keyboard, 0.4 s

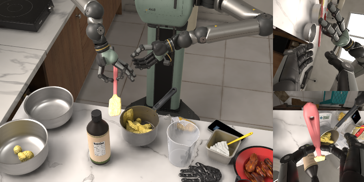R -89 1129 1310, 34 89 -30, 93 -37 -6, 11, tips 0 -17 130, 23 77 145, 0 11 131, -23 78 145. L -4 1094 1417, -93 27 -27, -23 -96 -18, 31, tips 0 27 145, 23 -22 146, 0 -22 146, -23 -22 146. Camera 1354, 0 67 74, 100 0 0

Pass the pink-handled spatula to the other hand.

R> d17 f1 s4 q3 l1 x11 L> a24 f1 w5 q3 j8 thumb 0 0 -1 index 0 0 -1 middle 0 0 -1 ring 0 0 -1
